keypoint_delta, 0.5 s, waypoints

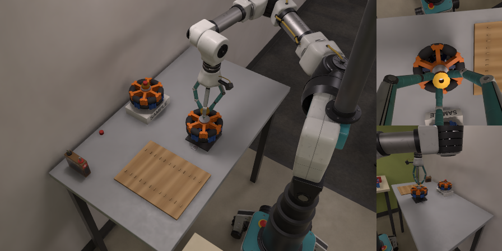R 63 974 914, -6 100 -2, -94 -6 -34, 27, tips 0 -17 198, 21 12 199, -16 9 199. Base. Camera 1931, 0 76 65, 100 0 0

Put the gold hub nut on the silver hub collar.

R500501500487499494516501504t500520493i471484488m528487488 B500500500
